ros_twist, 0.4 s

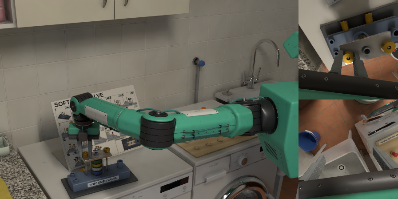R 461 -332 215, 0 0 -100, 0 100 0, 110. L 255 808 144, 2 -1 -100, -24 -97 0, 23. Base. Camera -1030 911 869, 90 -25 -37, -26 -97 2

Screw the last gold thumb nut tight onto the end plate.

right_twist: {linear: {x: 0.000, y: 0.000, z: 0.000}, angular: {x: 0.00, y: 0.00, z: 0.00}}
right_gripper: {position: 0.110}
left_twist: {linear: {x: -0.001, y: 0.001, z: -0.003}, angular: {x: 0.03, y: -0.01, z: -2.08}}
left_gripper: {position: 0.012}
cmd_vel: {linear: {x: 0.000, y: 0.000}, angular: {z: 0.000}}
